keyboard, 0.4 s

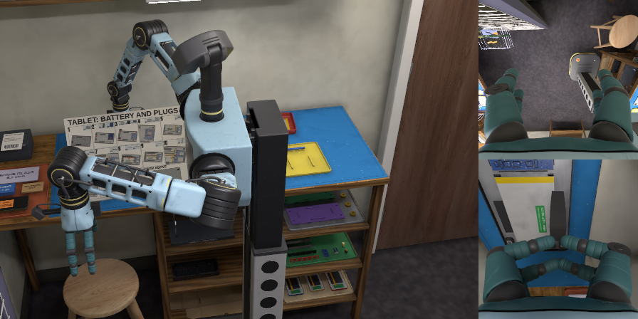R -441 1295 1927, -5 100 -1, 17 -1 -98, 6, tips 19 -11 108, 19 10 108, -19 5 107, -19 -6 107. L -336 938 959, 0 100 0, -16 0 99, 112, tips 19 66 131, 19 -66 131, -19 -66 131, -19 66 131. Base. Camera 2227, 0 59 81, 100 -1 0

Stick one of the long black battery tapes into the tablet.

R> a2 f7 s1 x6
